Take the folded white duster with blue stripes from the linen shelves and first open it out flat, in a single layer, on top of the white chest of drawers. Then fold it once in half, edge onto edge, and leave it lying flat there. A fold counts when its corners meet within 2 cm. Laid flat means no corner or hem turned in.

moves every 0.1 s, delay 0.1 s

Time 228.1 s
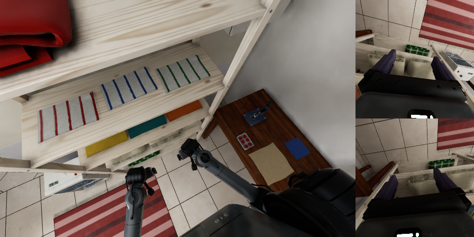C567 R515709281500600500412500453094e587647226 L457709250500600500412500453094e462647159 E472567

R500490500e500491500 L500490500e500491500
R500482500e500482500 L500482500e500482500
R500477500e500478500 L500477500e500478500
R500476500e500479500 L500476500e500479500
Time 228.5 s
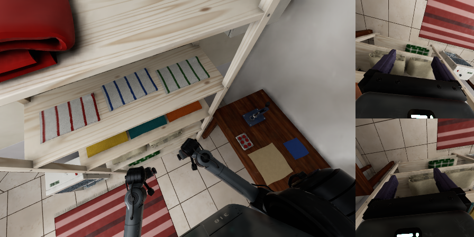C567 R515708281500600500412500453094e587647226 L457708250500600500412500453094e462647159 E472567

R500477500e500479500 L500477500e500479500
R500482500e500479500 L500482500e500479500
R500490500e500483500 L500490500e500484500
hold
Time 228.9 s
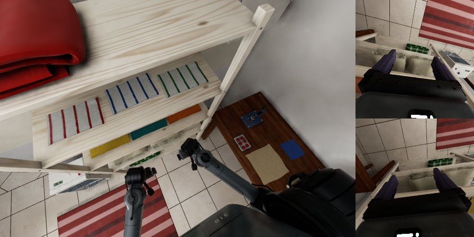C567 R515708281500600500412500453094e587646226 L457708250500600500412500453094e462646159 E472567

L500500500
R500500500
hold
hold
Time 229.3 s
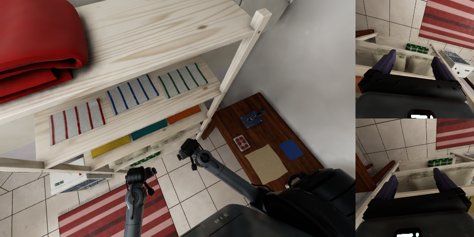C567 R515709281500600500412500453094e587647226 L457709250500600500412500453094e462647159 E472567

E510499
E536495
E567491
E589488
E592488
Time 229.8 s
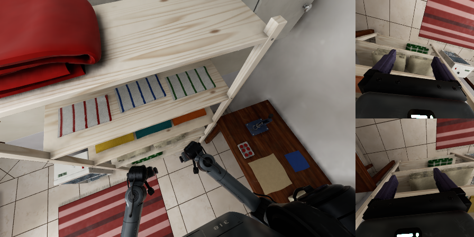C566 R523710277500600500405500469094e584647210 L460709257500600500405500469094e449647167 E482565

E572490
hold
hold
hold
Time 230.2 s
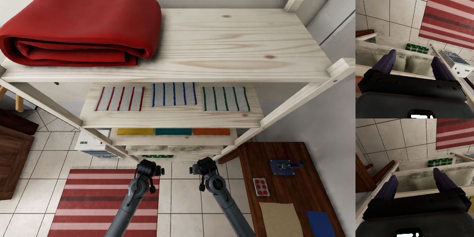C563 R534710268500600500400500498094e573648187 L468710267500600500400500498094e432648184 E499563

hold
hold
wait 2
R500496502501496499500 L500497502501504501500
R500492505503492497495 L501492505503508503495
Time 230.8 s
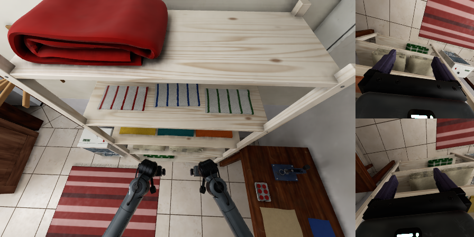C563 R534710268500600500400500499094e572648186 L468710267500600500400500499094e431648185 E500563

R499488508504488496500 L502488508504512504500
R499486508504485496492 L502486509504515504492
R499484509505484495500 L502485510505516505500
R499484509505484495489 L502484510505516505500
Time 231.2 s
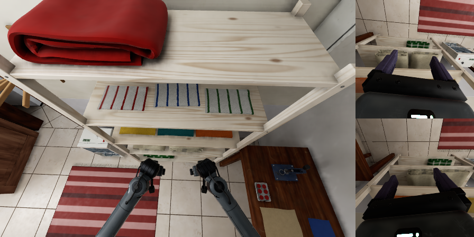C563 R534705271505600506402506482094e579648191 L469705270495600506401494516086e424648190 E500563

R499484509505484495500 L502484510505516505500
R499485508505484495500 L503484509505516505495
R499485510505483495500 L502485510505517505500
R498484510504483495495 L503484511504517505497
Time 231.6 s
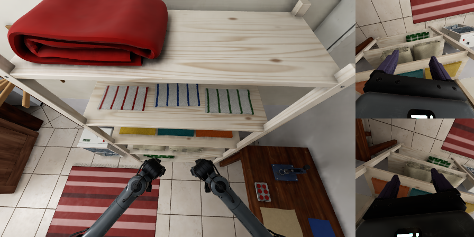C563 R534698275511598517412517457083e590646200 L470697275489598517411483542081e414646200 E500563

R498484509504484495500 L503484510504516505500
R499484509505484495497 L503484510505516504497
R498484509505484496500 L502485510505516505500
R498484509505484495497 L503484510505516505497
